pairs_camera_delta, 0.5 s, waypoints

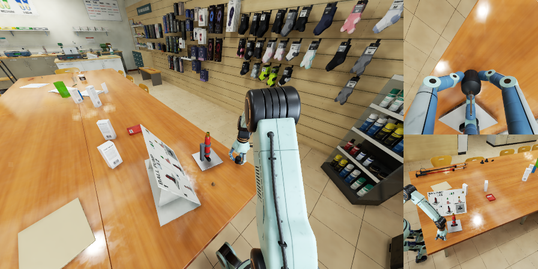R 218 150 809, 0 81 59, -67 44 -60, 29, tips 0 -22 146, 21 11 146, -19 11 146. Base. Camera 650, 0 -80 -59

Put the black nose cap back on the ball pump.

position x=-96 y=-155 z=-86 rotation rx=+0.2 ry=-17.5 rz=-12.8 grip=-14 thumb thumb_x=+0 thumb_y=+13 thumb_z=-5 index index_x=-16 index_y=-9 index_z=-8 middle middle_x=+16 middle_y=-9 middle_z=-8 | base forward=+0 left=+0 turn_left=+0.0
